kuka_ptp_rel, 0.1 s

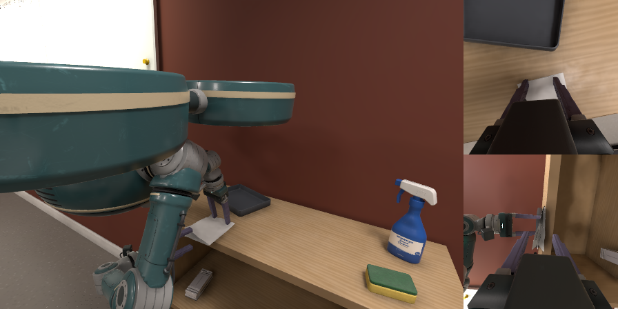R joints -30 10 -67 89 64 88 21, 173 -79 8, 97 -24 0, 0 1 -100, 50. L joints 84 -11 -105 80 71 -74 88, 328 -94 15, 27 -4 -96, -14 -99 0, 52. Torso joints 581. Camera -303 -513 459, 82 50 -27, 53 -85 3

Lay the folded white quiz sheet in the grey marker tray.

R: PTP_REL {A1 0.52, A2 0.29, A3 0.54, A4 0.40, A5 0.54, A6 -0.79, A7 -0.04}
R: GRIP(35.1)
L: GRIP(53.2)
